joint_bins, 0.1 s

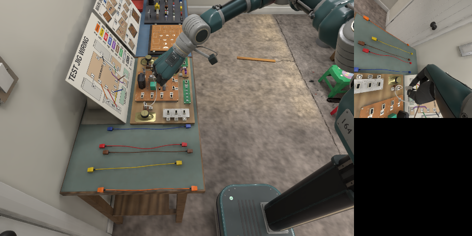R joints 63 85 -80 108 82 -33 -35, 507 -353 978, 29 -25 -92, 61 79 -2, 0, tips 15 35 124, 16 54 126, 6 45 63, -10 42 56, -22 42 51. Torso joints 777. Base. Camera 478 207 1550, -3 -57 -82, -100 3 1

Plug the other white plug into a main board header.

128 125 129 129 105 124 153 0 128 128 128 128 128 128 128 128 128 128 128 128 128 128 128 128 128 128 128
